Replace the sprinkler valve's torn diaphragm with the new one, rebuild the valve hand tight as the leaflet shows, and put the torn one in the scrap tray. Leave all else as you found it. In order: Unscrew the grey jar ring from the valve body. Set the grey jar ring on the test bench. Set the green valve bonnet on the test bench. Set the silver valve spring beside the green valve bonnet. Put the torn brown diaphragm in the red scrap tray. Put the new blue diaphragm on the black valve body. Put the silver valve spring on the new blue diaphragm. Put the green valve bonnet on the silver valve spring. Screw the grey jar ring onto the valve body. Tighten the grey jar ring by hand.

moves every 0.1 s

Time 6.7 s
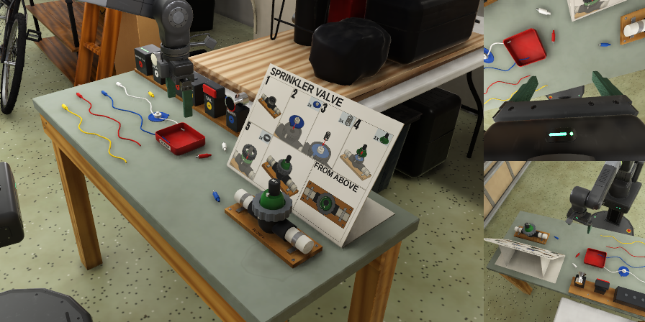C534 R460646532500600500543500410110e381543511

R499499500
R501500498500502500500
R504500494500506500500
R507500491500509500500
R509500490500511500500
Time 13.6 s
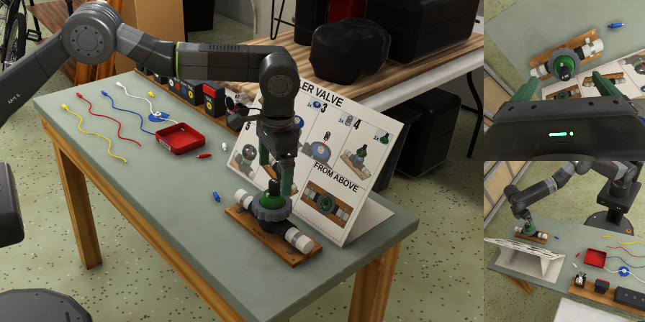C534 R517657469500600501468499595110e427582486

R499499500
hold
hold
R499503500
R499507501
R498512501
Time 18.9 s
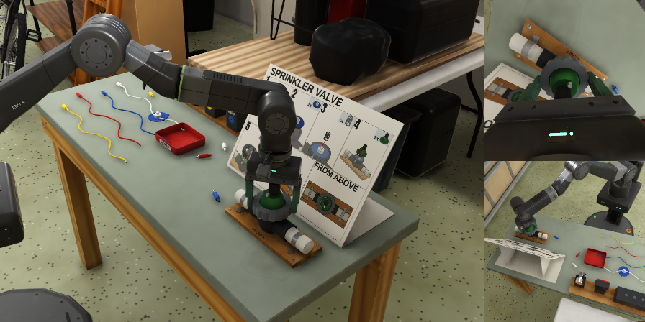C534 R516677469500600501402500521089e430588486

hold
hold
R499498500500492499500
R499498500500485499500
R499498500500481499500
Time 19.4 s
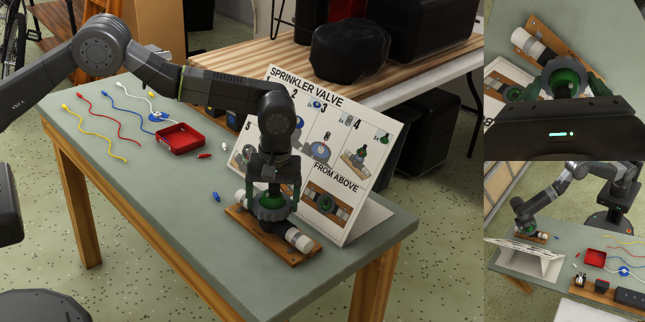C534 R516677469500600501400500508089e430588486

R499498500500479499500
R498498500500476499500
R498498501500474499500
R498498501500473499500
R498498501500472499500
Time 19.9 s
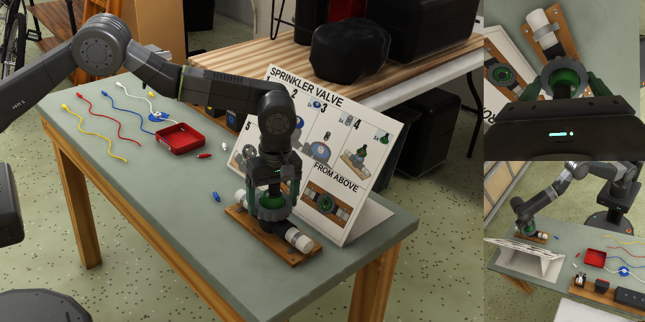C534 R516677469500600501406500465089e430588486

R498498501500470499500
R498498501500468499500
R498498501500467499500
R498499501500466499500
R498499501500465499500
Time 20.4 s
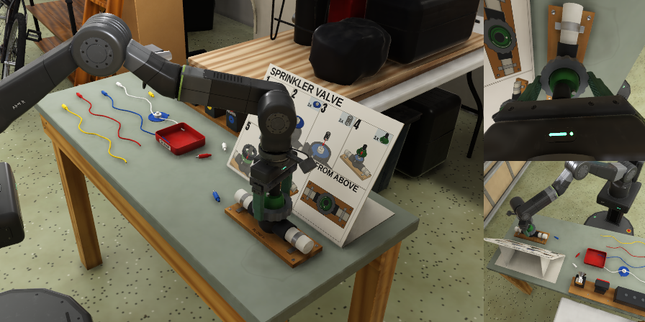C534 R516677469500600500442500419089e430588486

R498499501500464499500
R498498501501463500500
R498498501501463500500
R498498501501462500500
R498498501501462500500
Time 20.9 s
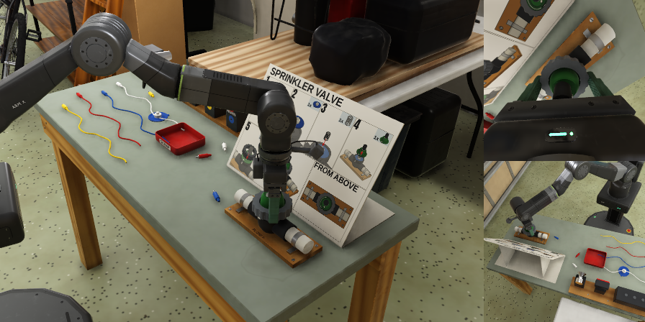C534 R516677469500600500506500400089e430588486

R498498501501461500500
R498498500501461500500
R498498500501461500500
R498498500501461500500
R498498500501461500500
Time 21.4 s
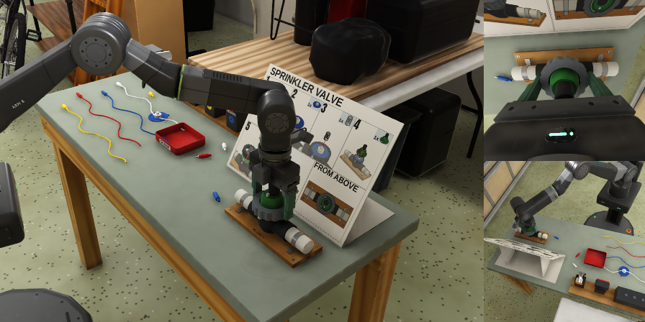C534 R516677469500600500570500429089e430588486

R498498500500462500500
R498498500500462500500
R498498500500462500500
R499498500500463500500
R499498500500464500500
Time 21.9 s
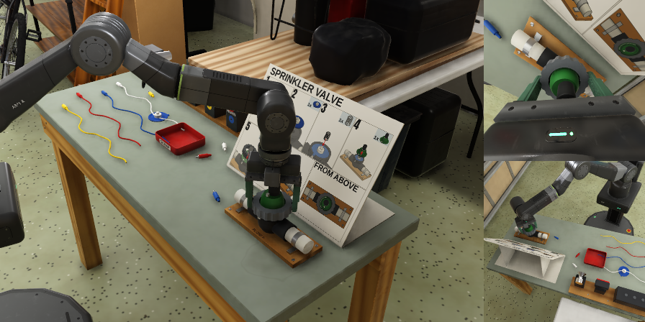C534 R516677469500600500600500491089e430588486

R499498500500465500500
R499498500500466500500
R499498500500467500500
R499498500500467500500
R499498500500469500500
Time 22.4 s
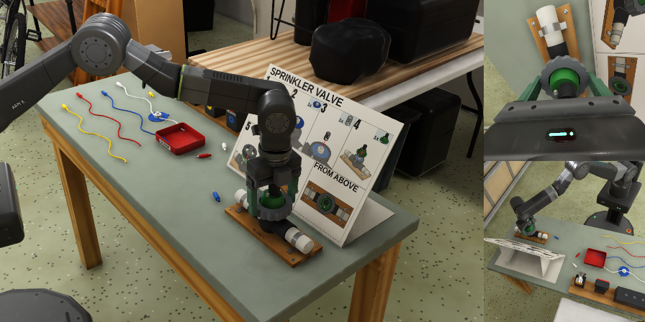C534 R516677469500600500586500551089e430588486

R499498500500471499500
R499498500500472499500
R499498500500473499500
R499498500500476499500
R499498500500478499500
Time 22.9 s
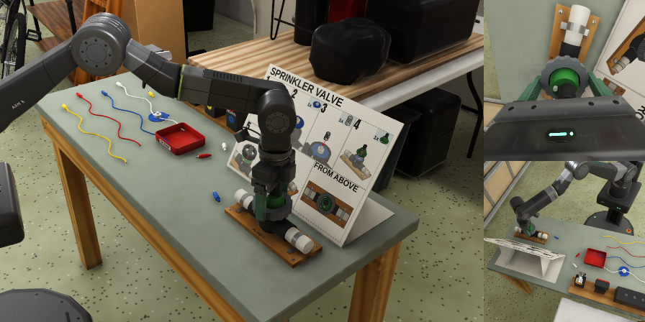C534 R516677469500600500550500586089e430588486

R499499500500480499500
R499499500500482499500
R499499500500489499500
hold
hold
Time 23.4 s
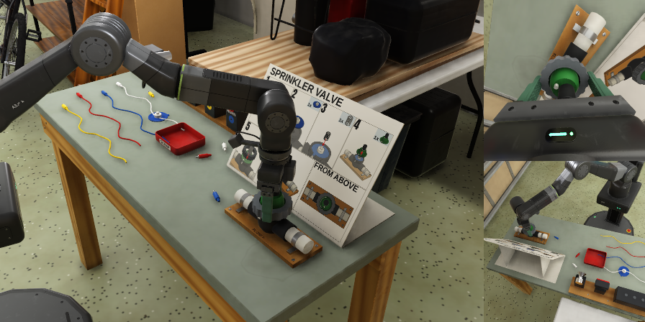C534 R516677469500600500527500596089e430588486

R499498500
R499497500
R499496500
R499495500
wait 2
R499497500
R499498500500500500517
R498499500
hold
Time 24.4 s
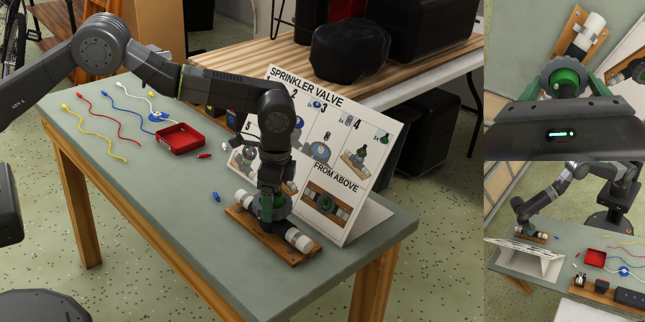C534 R516677469500600500527500596089e430588486

hold
hold
hold
R499500501500502500500
R499499501500511500500
